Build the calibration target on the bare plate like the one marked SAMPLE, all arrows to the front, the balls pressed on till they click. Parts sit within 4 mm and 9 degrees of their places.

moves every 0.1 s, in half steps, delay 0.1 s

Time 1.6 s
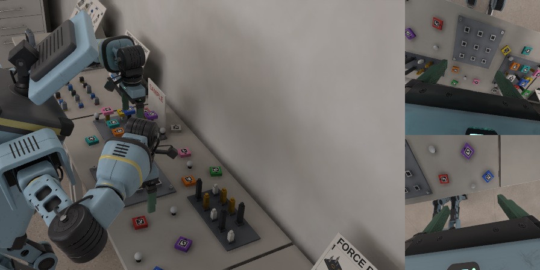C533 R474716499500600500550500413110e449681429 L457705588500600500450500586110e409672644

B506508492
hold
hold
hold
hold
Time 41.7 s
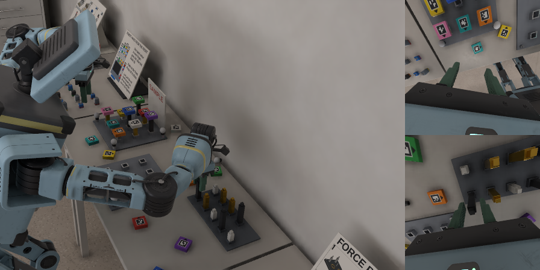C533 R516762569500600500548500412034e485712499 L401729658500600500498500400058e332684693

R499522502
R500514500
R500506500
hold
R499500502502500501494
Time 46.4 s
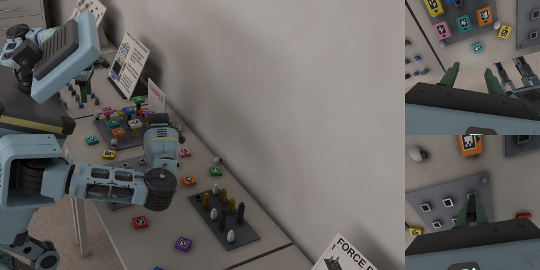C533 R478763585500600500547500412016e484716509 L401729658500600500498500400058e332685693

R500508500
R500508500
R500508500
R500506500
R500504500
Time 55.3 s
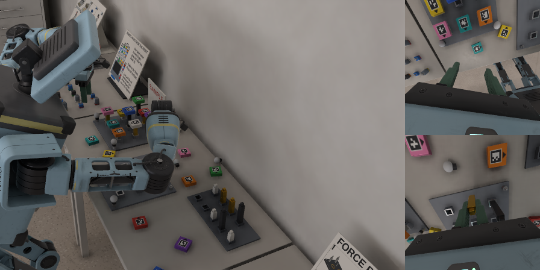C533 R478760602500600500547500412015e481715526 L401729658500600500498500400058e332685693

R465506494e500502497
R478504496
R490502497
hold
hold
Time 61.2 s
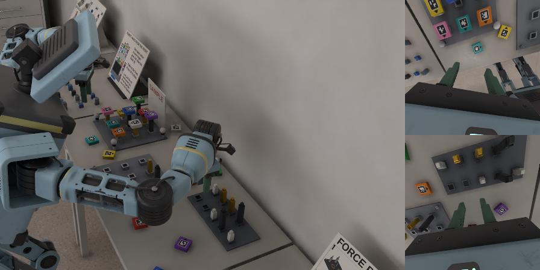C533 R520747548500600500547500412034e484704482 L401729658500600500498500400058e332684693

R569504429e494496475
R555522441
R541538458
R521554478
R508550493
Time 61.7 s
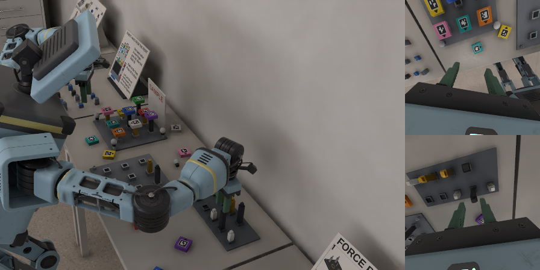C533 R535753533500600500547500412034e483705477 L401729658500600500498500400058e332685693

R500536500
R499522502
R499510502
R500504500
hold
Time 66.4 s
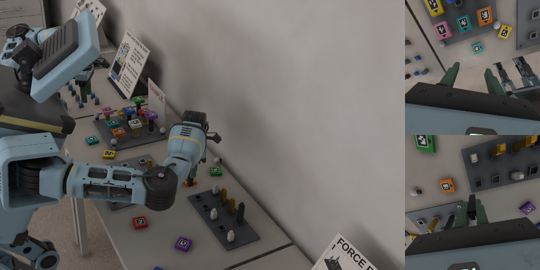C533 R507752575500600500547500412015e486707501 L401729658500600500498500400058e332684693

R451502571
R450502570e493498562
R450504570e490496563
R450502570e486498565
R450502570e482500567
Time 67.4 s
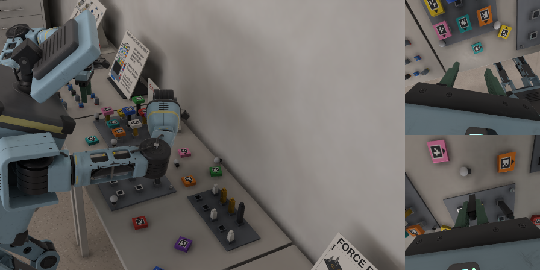C533 R479754613500600500547500412015e478708537 L401729658500600500498500400058e332684693

R439516521
R442514507
R452514497
R466512495
R481506496
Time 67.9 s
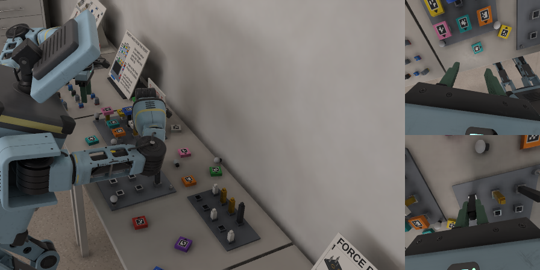C533 R463758618500600500547500412015e474711542 L401729658500600500498500400058e332684693

R491502498
hold
R500500500
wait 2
R501502498
R504504498
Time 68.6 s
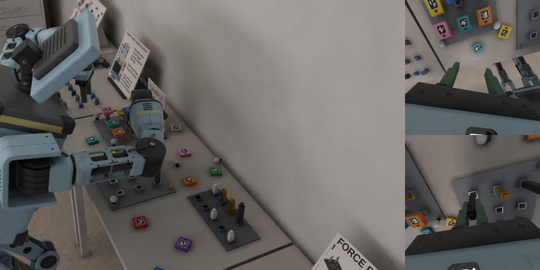C533 R460759618500600500547500412015e474712542 L401729658500600500498500400058e332684693

R504504498
R504504498498500499500
R502506497
R501506498
R500508500
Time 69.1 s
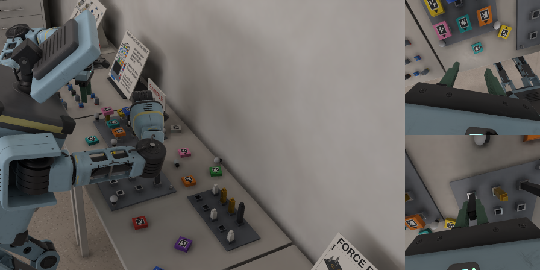C533 R461760617500600499547499412015e474713542 L401729658500600500498500400058e332684693

R502508501
R500508500
R501508498
R501508498e501496498
R501508498
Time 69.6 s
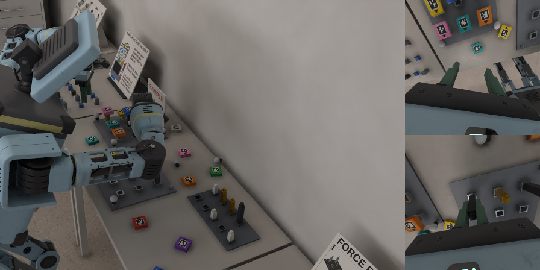C533 R461762617500600500548500412015e474714542 L401729658500600500498500400058e332684693

R501508498
R501508498
R501504498
R501504498
hold
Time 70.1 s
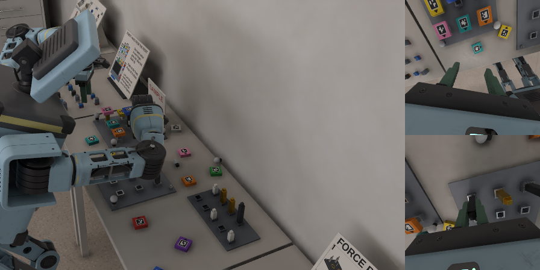C533 R461764617500600500547500412015e474714541 L401729658500600500498500400058e332684693

R501502498
R501502498
hold
R501502498
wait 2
R501502498500500500519
hold
R500502500
hold
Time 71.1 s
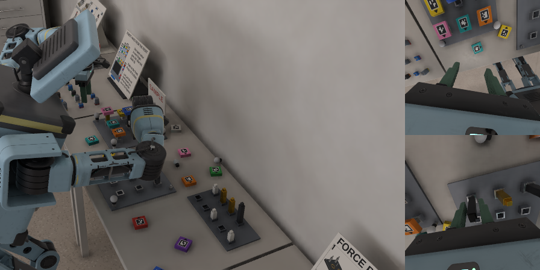C533 R461764617500600500547500412034e474715541 L401729658500600500498500400058e332684693

hold
hold
hold
hold
hold
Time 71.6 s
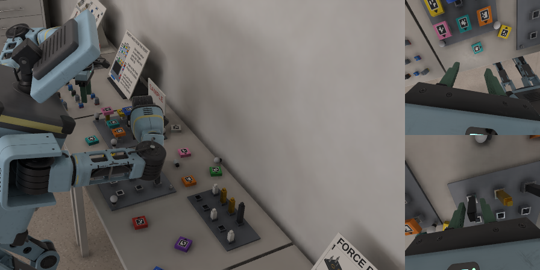C533 R461765617500600500547500412034e474714541 L401729658500600500498500400058e332684693

R500492500
R500482500
R500466500
R501452498
R510438493
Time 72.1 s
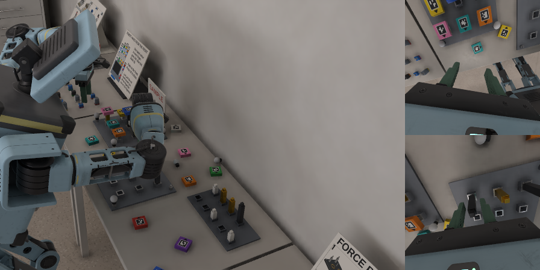C533 R461760617500600500547500412034e474713541 L401729658500600500498500400058e332684693

R524434485
R548454469
R570478453e526482452
R582494444
R583498443
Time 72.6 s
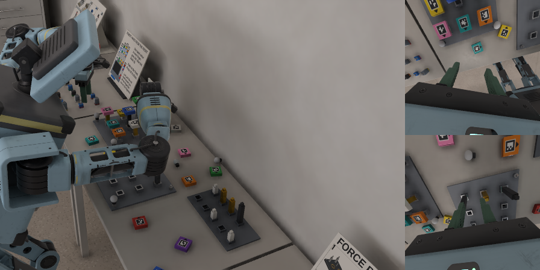C533 R471747610500600500547500412034e479706535 L401729658500600500498500400058e332684693

R581500443
R582500444
R582500444
R582500444e512490454
R581500446
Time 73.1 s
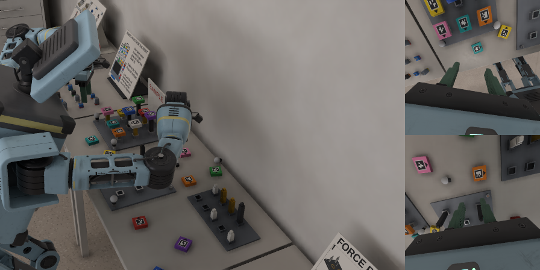C533 R494747595500600500547500412034e484706519 L401729658500600500498500400058e332684693

R581498446
R583498447
R585500447
R585500447
R584500445
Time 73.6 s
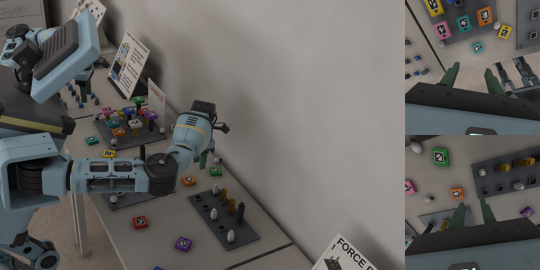C533 R517747580500600500547500412034e486704510 L401729658500600500498500400058e332685693

R580506447e500488493
R572516451
R548534466
R523554482
R506558495
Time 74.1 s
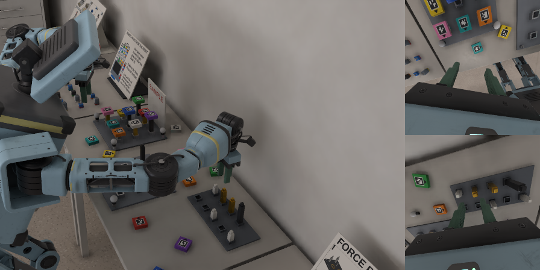C533 R537751567500600500547500412034e486703509 L401729658500600500498500400058e332684693

R502552501
R500538500
R500524500
R500510500
hold
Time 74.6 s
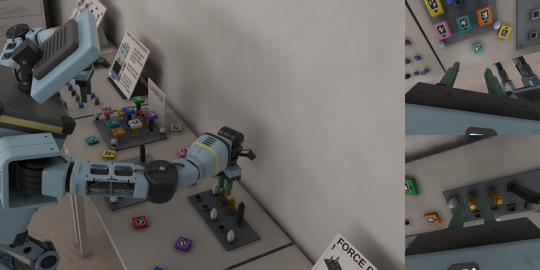C533 R538763566500600500547500412034e485709509 L401729658500600500498500400058e332684693

hold
R500506500
R498512499
R498518499
R498522499
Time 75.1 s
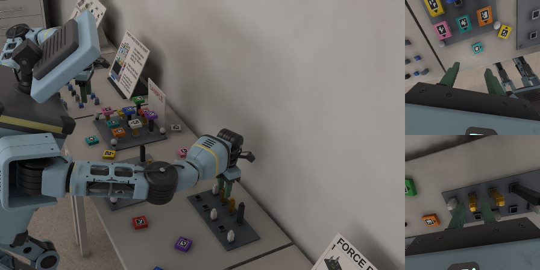C533 R537765566500600500548500412034e485710509 L401729658500600500498500400058e332684693

R498520499
R500514500
R500508500
hold
hold
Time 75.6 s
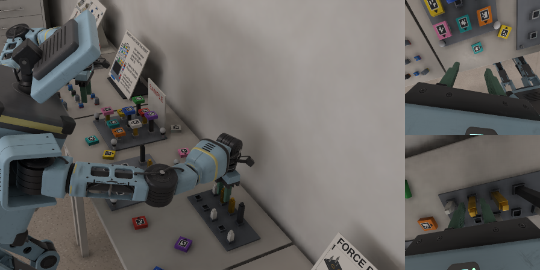C533 R537769566500600500547500412034e485712509 L401729658500600500498500400058e332684693

R500498500500500500494
hold
R500500500500500500494
R500500500500500500494
R500500500500500500494
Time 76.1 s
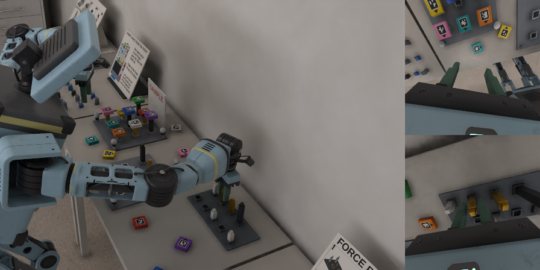C533 R537769566500600500547500412022e485712509 L401729658500600500498500400058e332684693

R500500500500500500494
R500500500500500500494
R500500500500500500494
hold
R500500500500500500494
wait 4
R500492500
R500484500
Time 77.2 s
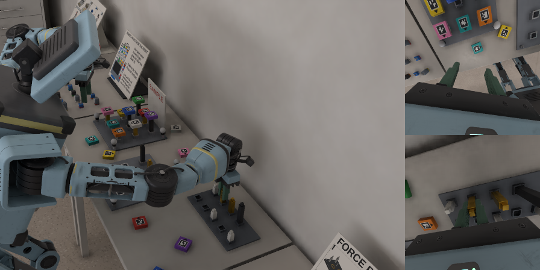C533 R537769566500600500547500412015e485712509 L401729658500600500498500400058e332684693

R497468500
R488458499e505476484
R464464498e505482464
R437478497e501498448
R421488495500500500500e498506446
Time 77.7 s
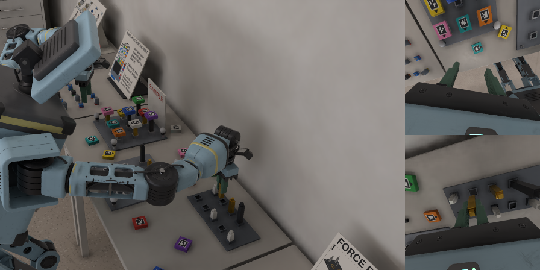C533 R533761565500600500547500412015e486708505 L401729658500600500498500400058e332685693

R415496496e496508449
R412502497
R412502497
R412498497
R412498497
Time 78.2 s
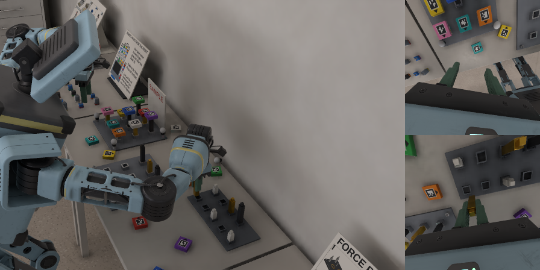C533 R511759564501600500547499412015e485710492 L401729658500600500498500400058e332684693

R411500498
R411502498e497504488
R413502499e498502493
R413500502e499504502
R417502510e501508516
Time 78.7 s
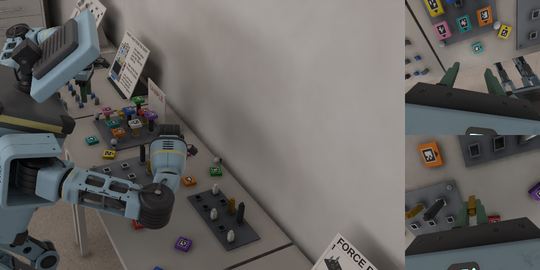C533 R487759564501600500547500412015e484712487 L401729658500600500498500400058e332684693

R426502522e504510531
R435504533e505510544
R446506542
R459506542
R468508539
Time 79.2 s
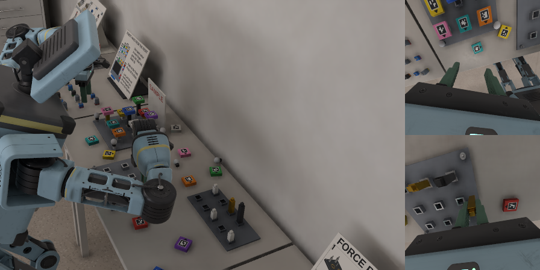C533 R467760571501600500547500412015e485714496 L401728658500600500498500400058e332684693

R478504529
R488502516
R495502506
hold
hold
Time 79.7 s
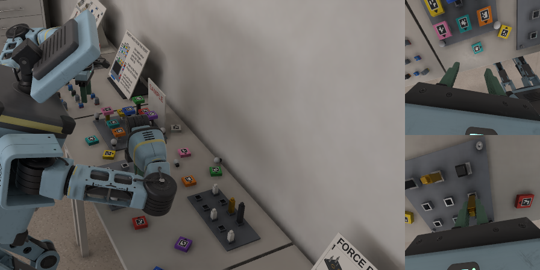C533 R462761577500600500547500412015e485716504 L401729658500600500498500400058e332684693

hold
R500500500
R500504497
R500510497
R500512497
R498510499
R498508499
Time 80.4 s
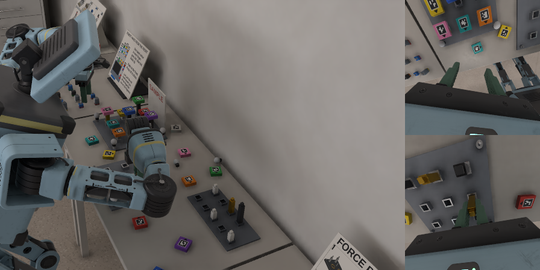C533 R462763577500600500547500412015e484717504 L401729658500600500498500400058e332684693

R500506500
R500508500
R500508500
R500508500
R502508501
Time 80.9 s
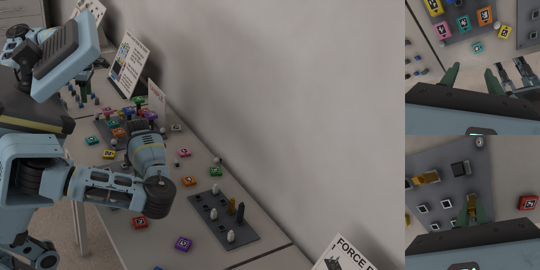C533 R462765576500600500548500412015e484718503 L401729658500600500498500400058e332684693

R500508500
R500508500
R500506500
R500504500
R500504500
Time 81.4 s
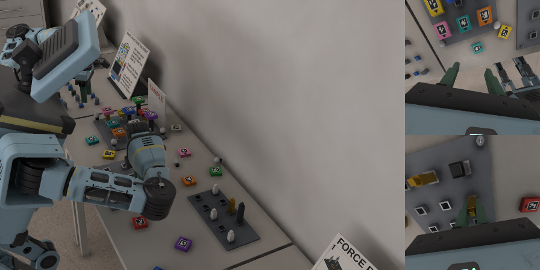C533 R462767577500600500547500412015e484719503 L401729658500600500498500400058e332684693

R500504500
hold
R500502500
R500502500
R500502500
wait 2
R500504500500500500519
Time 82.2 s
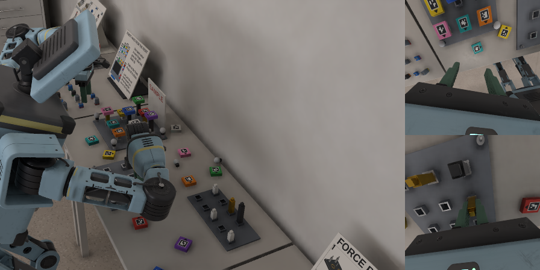C533 R462768577500600500547500412015e484720503 L401729658500600500498500400058e332684693

hold
hold
hold
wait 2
R500492500
R501482498
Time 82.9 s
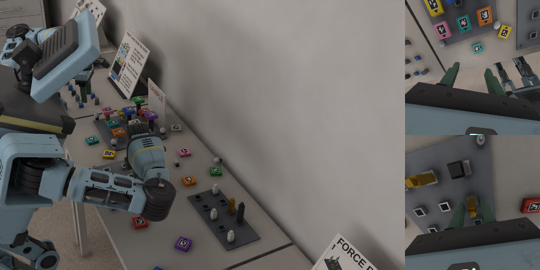C533 R462769577500600500547500412034e484720503 L401729658500600500498500400058e332684693

R501466498
R501452498
R506434499e508460503
R514426495
R542442484
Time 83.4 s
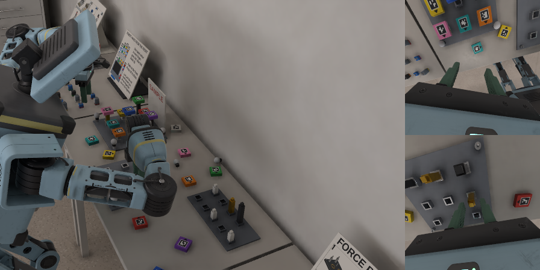C533 R462758576501600500547500412034e485714504 L401729658500600500498500400058e332684693

R570468470
R588486463
R593496463
R592498464
R592500464
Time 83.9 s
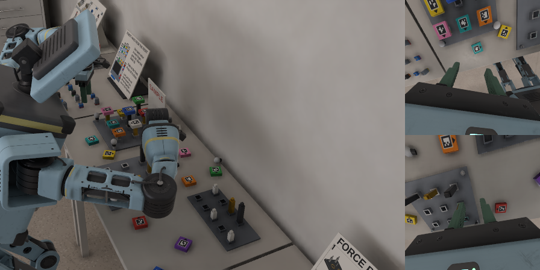C533 R481749569500600500547500412034e485709493 L401729658500600500498500400058e332684693

R592500464
R593500463500500500500e498488476
R593500463e499486482
R590498463
R592498464
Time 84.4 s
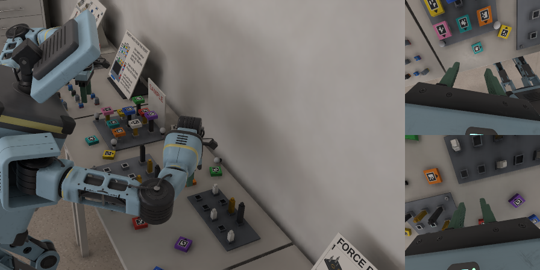C533 R507749559499600500548500412034e485707486 L401729658500600500498500400058e332684693

R594500465
R594500465
R592500464
R589502465
R588506466
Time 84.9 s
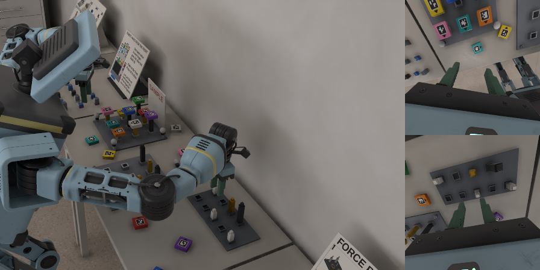C533 R532749548499600500548500412034e485705489 L401729658500600500498500400058e332684693

R576518472
R561534479
R536546489
R514548498
R504538501
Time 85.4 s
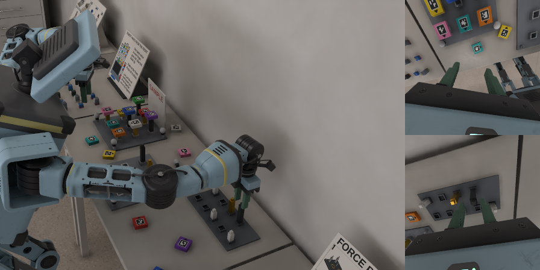C533 R551757541499600500548500412034e486706500 L401729658500600500498500400058e332684693

R500524503
R500510503
hold
hold
R500506500
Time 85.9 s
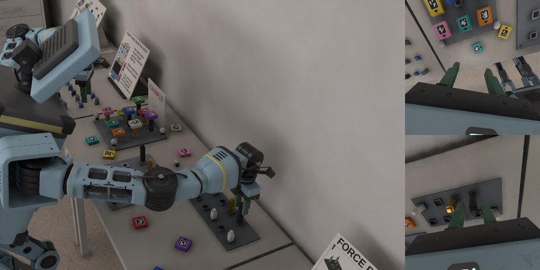C533 R551761541500600500548500412034e486708500 L401729658500600500498500400058e332684693

R501512498
R501518498
R501520498e498502499
R501518498
R501512498
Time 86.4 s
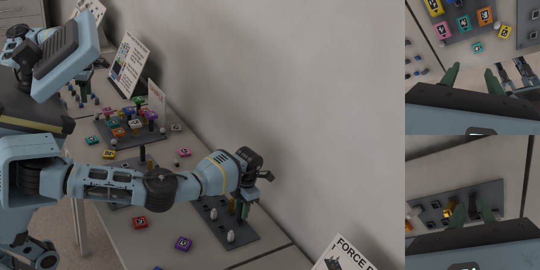C533 R551765541500600500548500412034e486709500 L401729658500600500498500400058e332684693

hold
hold
R499500502500498500494
hold
R500500500500500500494
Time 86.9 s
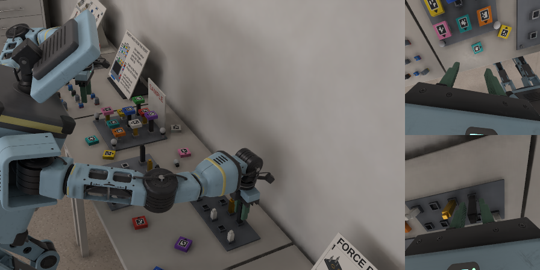C533 R551767541500600500548500412028e486709500 L401729658500600500498500400058e332684693

hold
R500500500500500500494
hold
R500500500500500500494
hold
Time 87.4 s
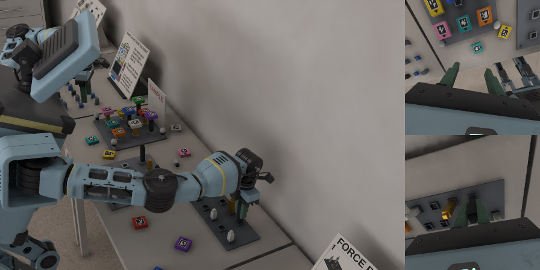C533 R551766541500600500548500412016e486709500 L401729658500600500498500400058e332684693

R500500500500500500494
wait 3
R500492500
R501482498
R501468498
R498456499500502500500
R498446499
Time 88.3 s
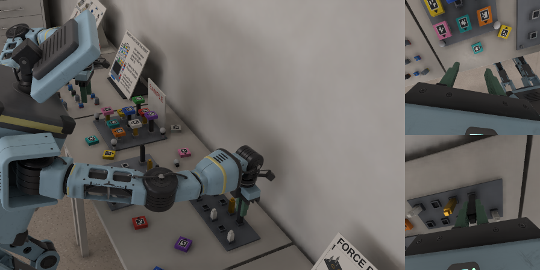C533 R551763541500600500548500412015e486708500 L401729658500600500498500400058e332684693

R497440500
R482440507
R464448511
R441468515e498492453
R423486522
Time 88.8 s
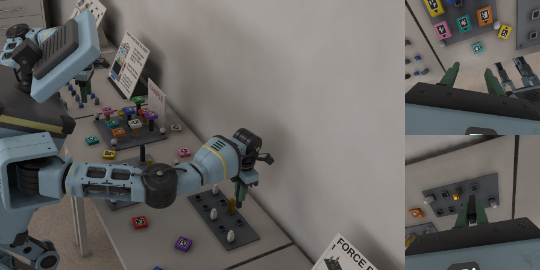C533 R546746543501600500547500412015e486702493 L401729658500600500498500400058e332684693

R417494527
R416496529
R416498529
R416498529
R416498529
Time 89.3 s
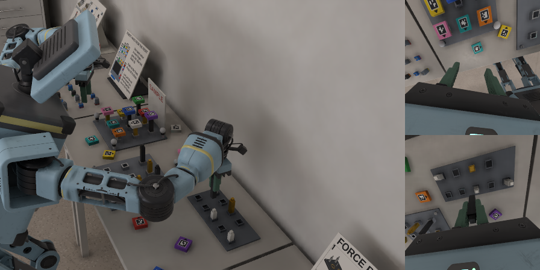C533 R525745549501600500547499412015e485704485 L401729658500600500498500400058e332684693

R414498528e498502493
R414498528e500500497
R414496528e502500504
R414498528
R414496528
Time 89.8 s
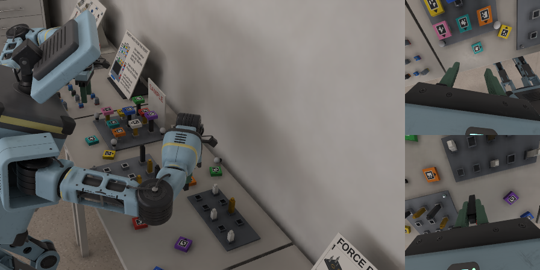C533 R502744557501600500547500412015e484705483 L401729658500600500498500400058e332685693

R416496529
R419496531e504488525
R422496537e505476534
R425496543e507482548
R429500551e506496562
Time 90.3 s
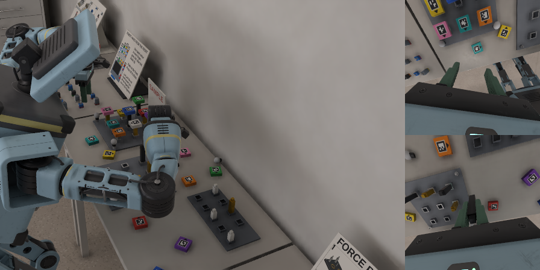C533 R477743566500600500547500412015e486702493 L401729658500600500498500400058e332684693

R437498560e503500572
R442498567e500498580
R445502569e496498582
R449504572
R455510566
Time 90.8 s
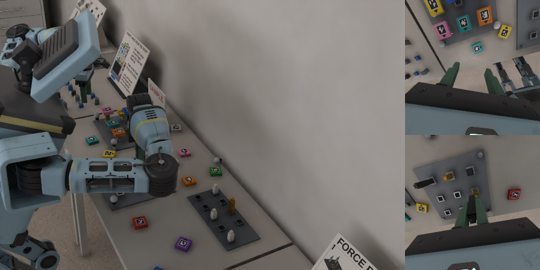C533 R461743582500600500547500412015e486702510 L401729658500600500498500400058e332684693

R468532549
R481550528
R492556511
R498550503
R500536500
